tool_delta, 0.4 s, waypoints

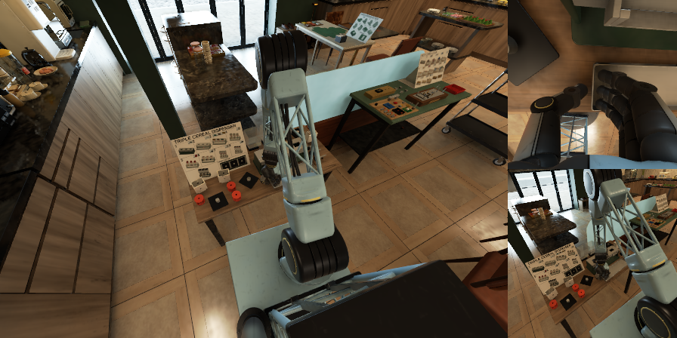R 106 911 579, 5 100 2, 91 -5 40, 15, tips 0 -21 176, 30 18 177, 0 18 177, -30 18 177. Base. Camera 937, 0 80 59, 100 0 0

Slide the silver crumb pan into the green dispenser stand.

R500499504501499499495t500504500i500497501m500497501r500497501 B500500500
